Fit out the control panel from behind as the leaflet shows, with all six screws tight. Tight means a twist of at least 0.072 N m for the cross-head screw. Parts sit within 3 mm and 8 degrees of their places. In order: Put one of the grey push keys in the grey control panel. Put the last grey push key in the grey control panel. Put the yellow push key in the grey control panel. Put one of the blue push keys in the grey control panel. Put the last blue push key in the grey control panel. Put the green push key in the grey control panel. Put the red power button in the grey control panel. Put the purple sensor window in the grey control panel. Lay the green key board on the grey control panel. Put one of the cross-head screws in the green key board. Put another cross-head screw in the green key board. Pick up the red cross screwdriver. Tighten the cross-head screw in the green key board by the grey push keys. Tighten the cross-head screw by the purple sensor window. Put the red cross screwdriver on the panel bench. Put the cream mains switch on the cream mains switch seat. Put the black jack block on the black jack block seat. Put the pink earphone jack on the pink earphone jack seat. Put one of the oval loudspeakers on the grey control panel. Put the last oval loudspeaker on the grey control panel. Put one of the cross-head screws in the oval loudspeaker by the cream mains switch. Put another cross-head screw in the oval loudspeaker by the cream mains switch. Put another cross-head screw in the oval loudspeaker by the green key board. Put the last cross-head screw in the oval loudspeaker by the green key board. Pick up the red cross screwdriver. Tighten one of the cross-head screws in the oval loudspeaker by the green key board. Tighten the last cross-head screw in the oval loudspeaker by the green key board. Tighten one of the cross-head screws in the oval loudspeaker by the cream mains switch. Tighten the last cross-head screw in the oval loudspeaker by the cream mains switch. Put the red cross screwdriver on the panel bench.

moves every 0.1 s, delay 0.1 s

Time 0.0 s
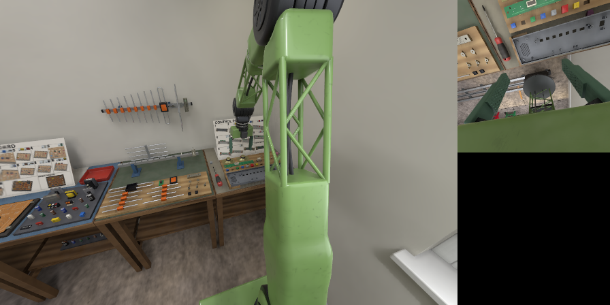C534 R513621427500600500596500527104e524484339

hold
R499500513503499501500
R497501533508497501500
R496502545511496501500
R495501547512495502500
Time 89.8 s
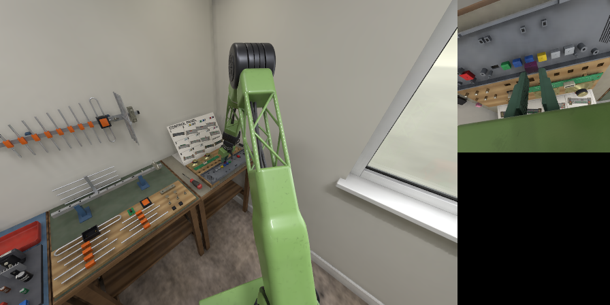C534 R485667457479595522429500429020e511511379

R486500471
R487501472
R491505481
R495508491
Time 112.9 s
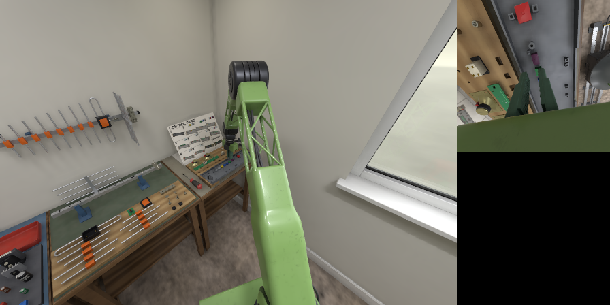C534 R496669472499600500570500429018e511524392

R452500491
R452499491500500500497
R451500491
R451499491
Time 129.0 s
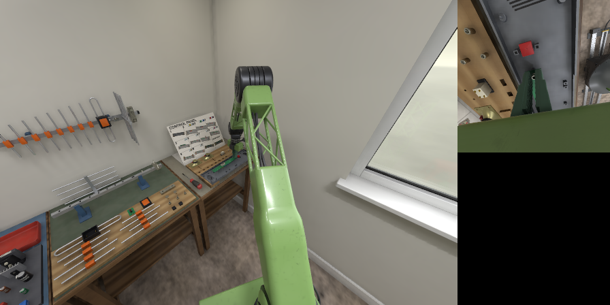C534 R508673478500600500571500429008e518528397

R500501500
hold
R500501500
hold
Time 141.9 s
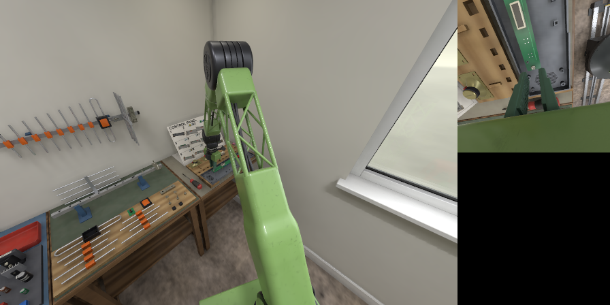C534 R471666441500600501571500429020e495510374

R500476500e501477498
R500477500e501478498
R500482500e500481501
R500490500e499487504
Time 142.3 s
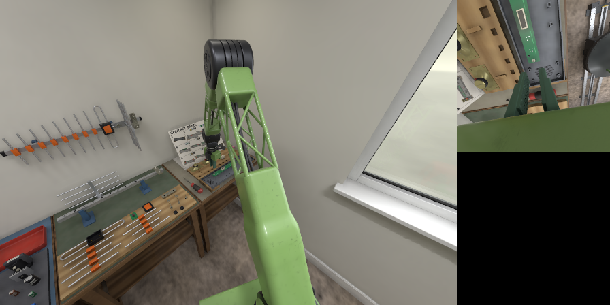C534 R471665441500600501571501429020e495510374

hold
R500500500
hold
hold
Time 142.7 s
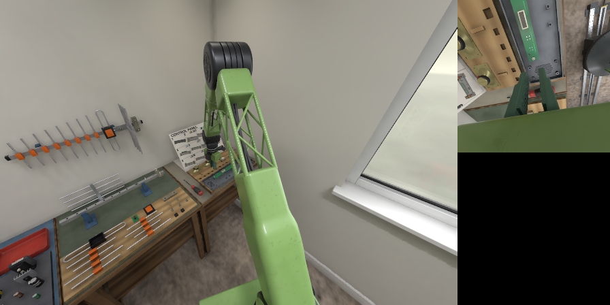C534 R471667441500600501571500429020e494511375

hold
B498504497
B492514489
B485526480
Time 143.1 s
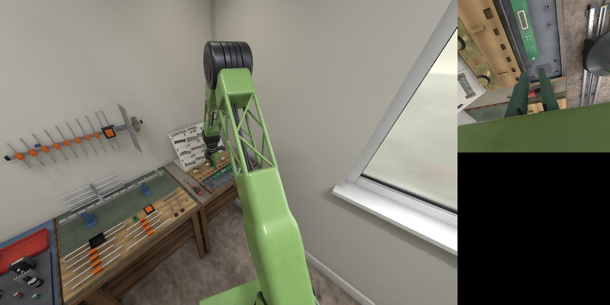C534 R471667441500600501571500429020e494511374

B482531476
B484526480
B492513489
hold
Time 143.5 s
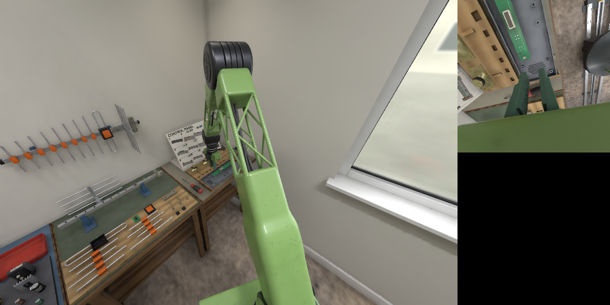C534 R471667441500600501571500429020e494511375

hold
hold
hold
hold
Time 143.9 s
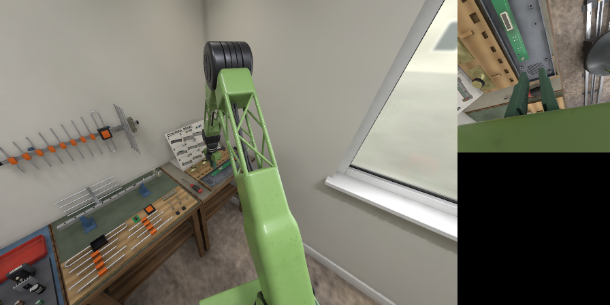C534 R471667441500600501571500429020e494511375

R496503495500504506505
R492505490499509513504
R493505489499510515500
R493505489499510514500
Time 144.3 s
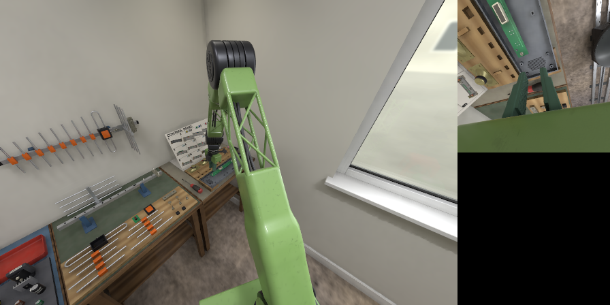C534 R468669438485599501562510422024e498511375

R493504490499509513500
R492504491499508513500
R493504491499508513504
R494503491499509512500
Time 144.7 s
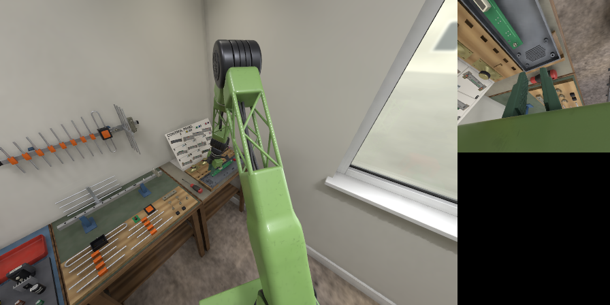C534 R465671433467594503548520415024e502511376

R493503491499509512506
R492503491499508513500
R493503492499509513500
R494503491499510514500
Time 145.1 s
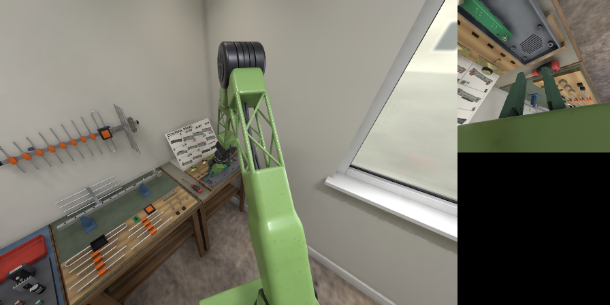C534 R462672429450587507532526409030e505512378

R493503491499510515500
R493503491499510515504
R493503490499510515500
R493503491499511515500
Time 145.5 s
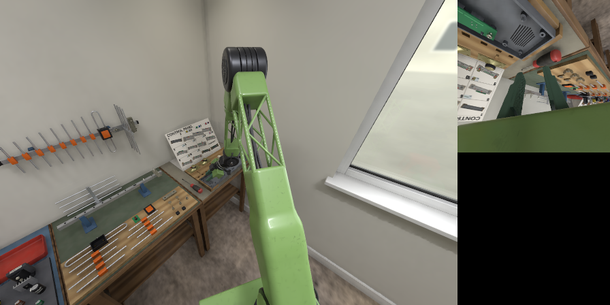C534 R459673425434574515511530405034e508516383

R493503491499511516500
R493503491499510516504
R494503491499510515500
R495503491499510515500
